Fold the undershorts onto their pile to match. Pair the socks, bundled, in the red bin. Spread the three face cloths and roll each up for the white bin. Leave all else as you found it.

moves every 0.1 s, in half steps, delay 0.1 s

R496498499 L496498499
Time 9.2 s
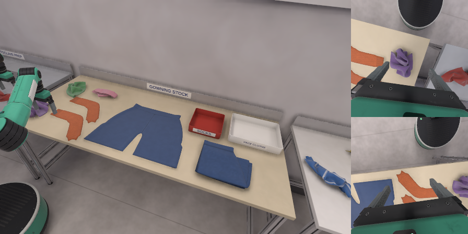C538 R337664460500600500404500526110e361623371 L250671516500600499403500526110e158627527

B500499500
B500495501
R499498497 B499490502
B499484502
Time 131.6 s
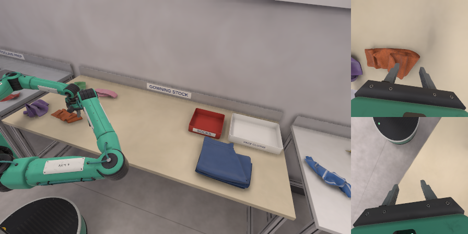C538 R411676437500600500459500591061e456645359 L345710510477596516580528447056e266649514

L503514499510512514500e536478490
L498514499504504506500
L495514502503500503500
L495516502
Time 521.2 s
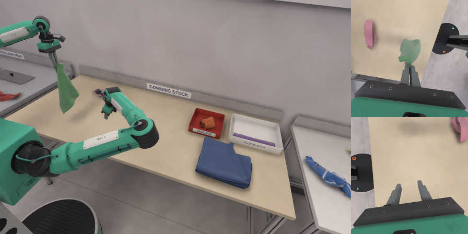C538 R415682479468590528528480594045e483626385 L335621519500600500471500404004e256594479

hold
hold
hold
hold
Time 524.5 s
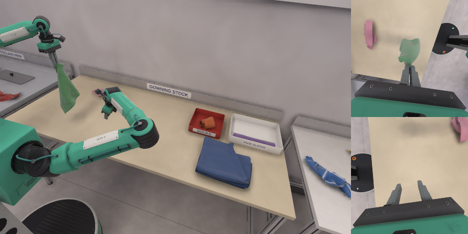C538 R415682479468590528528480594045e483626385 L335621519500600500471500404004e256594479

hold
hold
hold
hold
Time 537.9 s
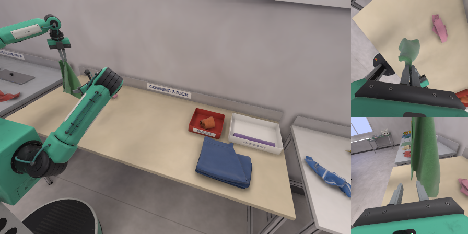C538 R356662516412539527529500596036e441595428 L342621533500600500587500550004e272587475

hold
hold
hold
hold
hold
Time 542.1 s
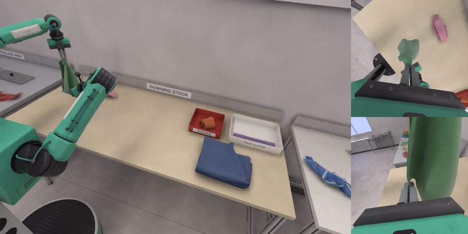C538 R337670523412539526529500596003e430602440 L342621534500600500587500550004e272587474

hold
hold
Re489496502
Re478486502
R501498496500502500500e472480500
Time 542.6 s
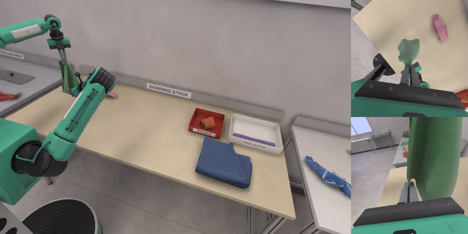C538 R337670523412539526528500596003e429601440 L342621534500600500587500550004e272587474

R512494492500512500500e492478486
R526494488500524500500e524486475
R535488487500532500500e548496469
R538486489500532500500e561508467 L501498496
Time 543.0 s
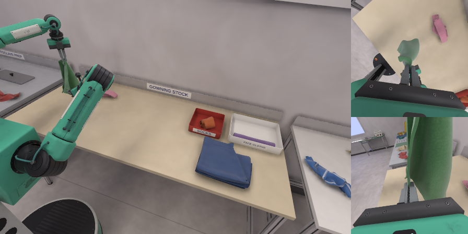C538 R341669521416538539542500591003e432596435 L342621533500600500587500550004e272587474

R538482490500532500500e569522470 L500500496
R535480492500532500500e584548474 L499502497
R533480491500530500500
R537480492498528499500
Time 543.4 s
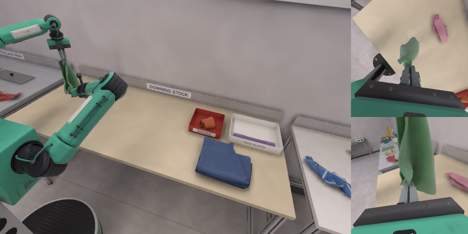C538 R348665520426539555560500580003e445601430 L342621533500600500587500550004e271587474

R540480496495520496500e567582486 L501502498
R536480496495508492500e514494480 L499502497499500497500
R525478495492500486500e495460479 L495502496498500493500
R527470497488498485500e507494486 L491502497499500491500
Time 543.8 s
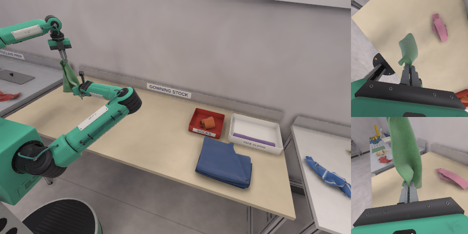C538 R356662519434543561568500573003e460616425 L342622533501600500586499550004e271588475

R532464499487496484500e519524494 L494504500499502491500
R540462502485494484500e515526499 L498508499496502492500
R541456505485494484500 L498510499496500492500
R537452503487496484500 L494510498499500491500
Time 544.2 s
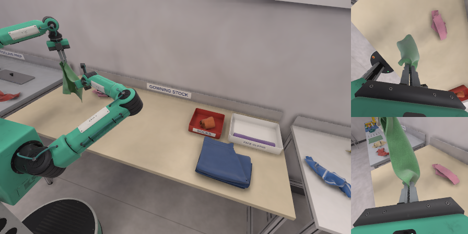C538 R364654519438557554566500576003e462616422 L341624534507600498586495550004e267589476

R535450502487496482500 L492510497499500491500
R535450502487496482500 L494512498499500491500
R537452503487494482500 L496514499499500491500
R537452503489486483500 L501514498498502489500
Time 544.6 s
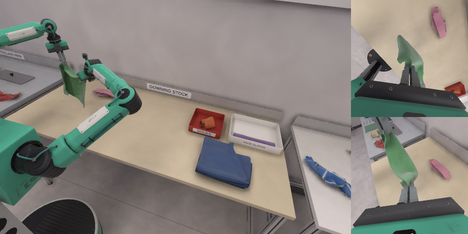C538 R372644520444569545563500578003e461614422 L341627534513599497586490551004e263590477

R535450502492478486500 L501514496497502486500
R532450501494476487500 L501516496497500486500
R532450501494474487500 L501518498499500487500
R532448501493474485500 L501522496499500487500
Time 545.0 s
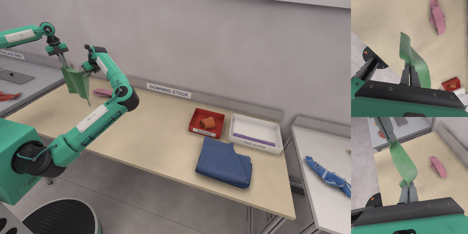C538 R380634521445577533550499587003e458612425 L341630534522597495585484551004e257593478

R531446503493474485500 L501524496497500486500
R531444503494474487500e453476529 L501524498497500486500
R529448502493476489500 L501522498497500486500
R519470501496486492500 L499514497
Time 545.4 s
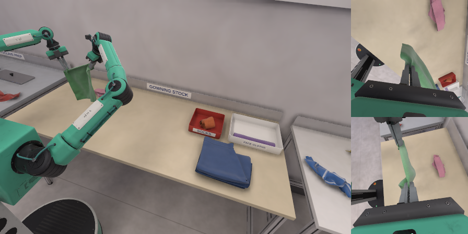C538 R386623522448584518532500595003e450608430 L342636533532595492583476551004e252597480

R509488499
R508494496
hold
hold
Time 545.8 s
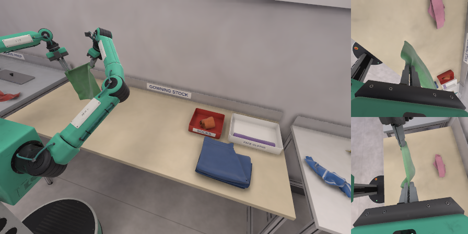C538 R387621522450585514528500596003e446606432 L342637533535593491582474551004e250599481

hold
hold
hold
hold
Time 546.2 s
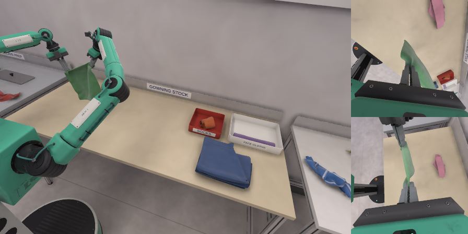C538 R387620522450585514528500596003e446606432 L342637533535593491582474551004e250599481

hold
L494502500501498503514
hold
L496500499501500503500
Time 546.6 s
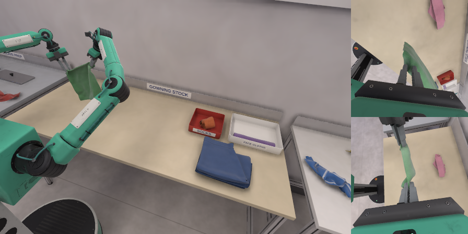C538 R388620522450585515528500596003e446606432 L342637533534594492582475552018e249599481

hold
L501496498499500502518
L499498497500500500500
L499498497
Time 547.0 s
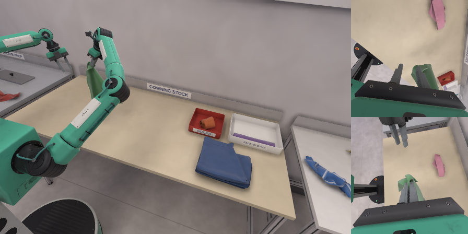C538 R388620522450585515529500596003e447606432 L342637533533594492582475551036e250599481

L494494500510514495500
L487490501522530491500
L475486504529538490500
L466480506529538490500
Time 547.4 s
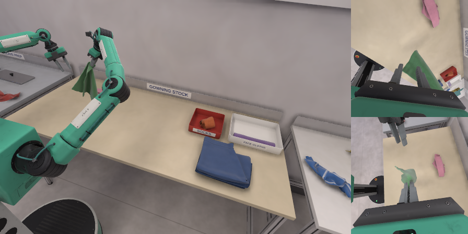C538 R388620522450585515529500596003e447606432 L340636534536593497587467536036e247599481

L461478507529540490500
L462480505530540488500
L466482505530540488500
L473486503529540490500e461520496
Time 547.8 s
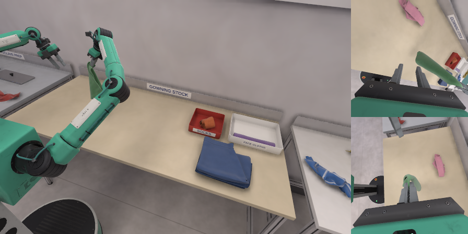C538 R388620522450585515529500596003e447606432 L332632536544589505590456501036e235603479

L485492501529542490500e467522498
L492496499532544488500
L494502498533546487500
L496504499533546487500
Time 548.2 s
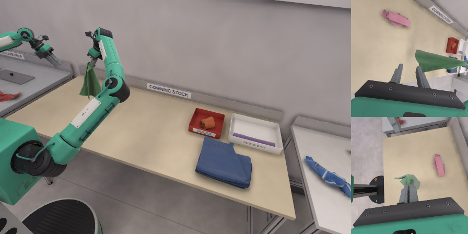C538 R388620522450585515529500596003e447606432 L329631536554584509580453463036e227608478

L496508499533546487500
L497510497535546487500
L497514497535546485500
L498516495533546487500
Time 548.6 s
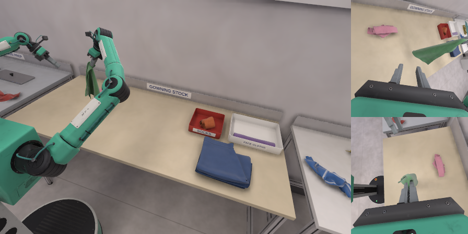C538 R388620522450585515529500596003e447606432 L328633536565576509556460428036e220617479

L498520495533546487500
L500524494535548487500e488544508
L500528494535548487500e489544507
L498530493535546487500
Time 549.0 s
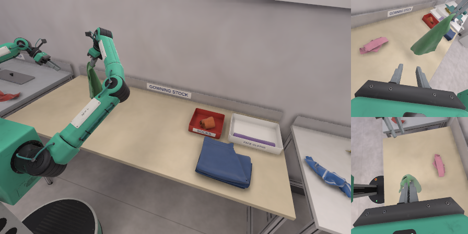C538 R388620522450585515529500596003e447606432 L328639536575566501519480404036e215629481

L498534493533546487500
L500538494533546485500
L500542494533546485500
L500544494535546487500
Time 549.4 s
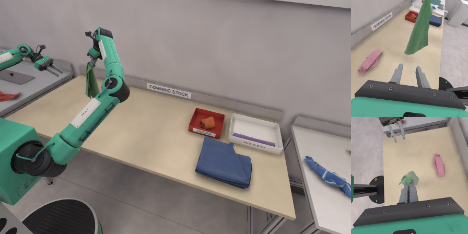C538 R388620522450585515529500596003e447606432 L328647535580560492489501401036e214637482

L502532494524532492500
L502512494
hold
hold
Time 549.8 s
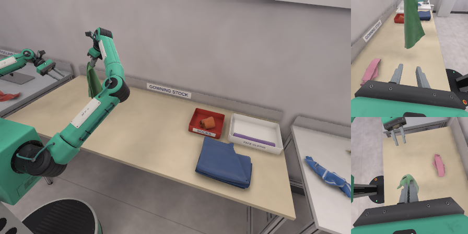C538 R388620522450585515529500596003e447606432 L328652534581557485472515405036e215644484

hold
hold
hold
hold
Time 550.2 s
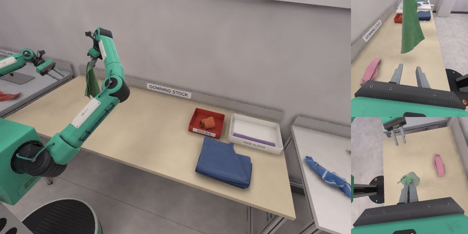C538 R388620522450585515529500596003e447606432 L328652534581557485472515405036e214644484

hold
hold
hold
hold
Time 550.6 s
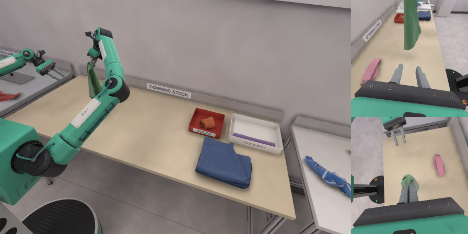C538 R388620522450585515529500596003e447606432 L328652534580557485472515405036e214644484

hold
hold
hold
hold
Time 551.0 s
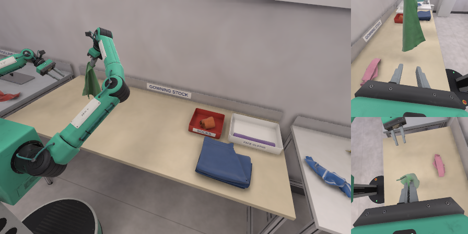C538 R388620522450585515529500596003e447606432 L328652534580557485472515405036e214644484

hold
hold
hold
hold
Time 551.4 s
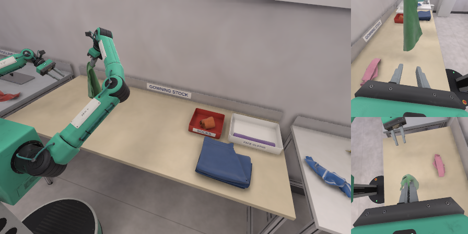C538 R388620522450585515529500596003e447606432 L328652534580557485472515405036e214644484

hold
hold
hold
hold
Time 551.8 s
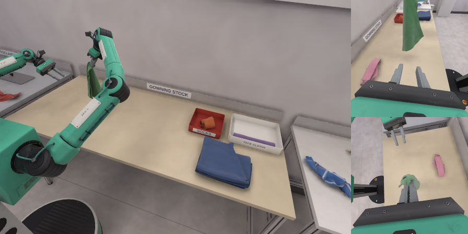C538 R388620522450585515529500596003e447606432 L328652534580557485472515405036e214644484

hold
hold
hold
hold
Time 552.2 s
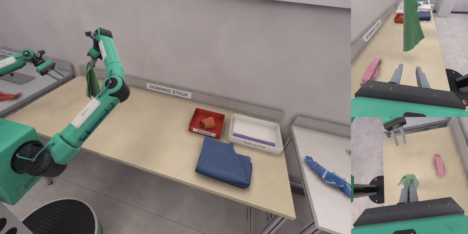C538 R388620522450585515529500596003e447606432 L328652534580557485472515405036e214644484

hold
hold
hold
hold
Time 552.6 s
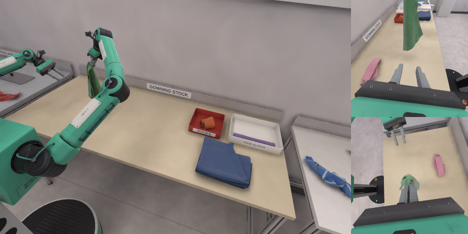C538 R388620522450585515529500596003e447606432 L328652534580557485472515405036e214644484

hold
hold
hold
hold
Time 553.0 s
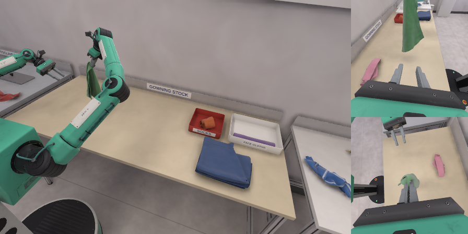C538 R388620522450585515529500596003e447606432 L328652534580557485472515405036e214644484

hold
hold
hold
hold
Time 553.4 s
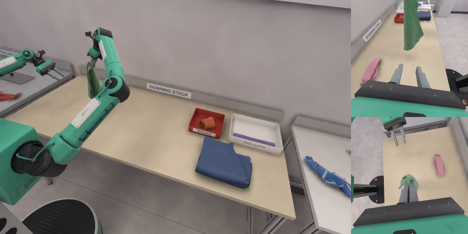C538 R388620522450585515529500596003e447606432 L328652534580557485472515405036e214644484

hold
hold
hold
hold
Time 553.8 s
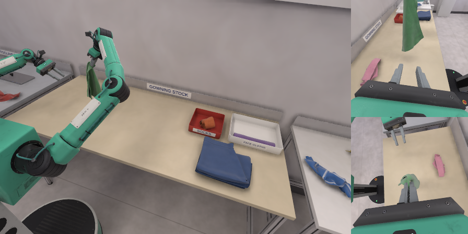C538 R388620522450585515529500596003e447606432 L328652534580557485472515405036e214644484

hold
hold
hold
hold
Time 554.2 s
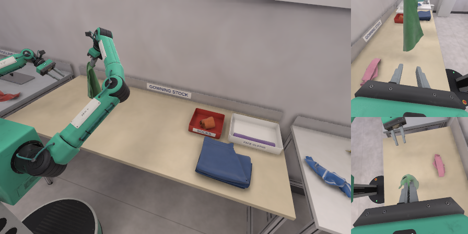C538 R388620522450585515529500596003e447606432 L328652534580557485472515405036e214644484

hold
hold
hold
hold
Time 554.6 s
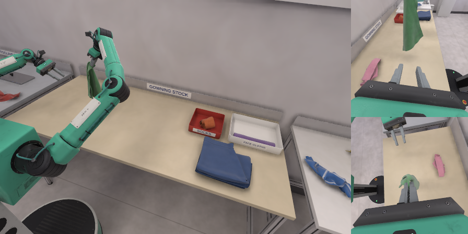C538 R388620522450585515529500596003e447606432 L328652534580557485472515405036e214644484

hold
hold
hold
hold
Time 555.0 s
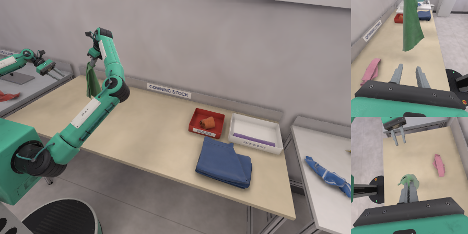C538 R388620522450585515529500596003e447606432 L328652534580557485472515405036e214644484

hold
hold
hold
hold
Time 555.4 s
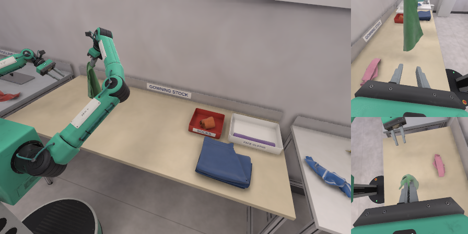C538 R388620522450585515529500596003e447606432 L328652534580557485472515405036e214644484

hold
hold
hold
hold
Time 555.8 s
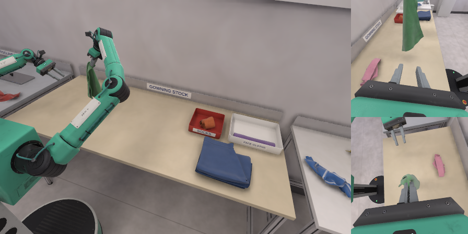C538 R388620522450585515529500596003e447606432 L328652534580557485472515405036e214644484

hold
hold
hold
hold
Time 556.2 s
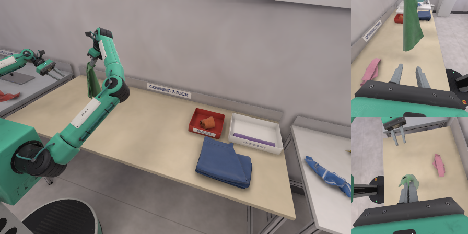C538 R388620522450585515529500596003e447606432 L328652534580557485472515405036e214644484

hold
hold
hold
hold
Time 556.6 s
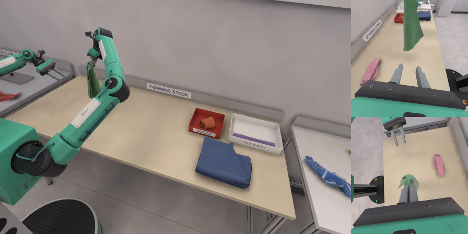C538 R388620522450585515529500596003e447606432 L328652534580557485472515405036e214644484

hold
hold
hold
hold
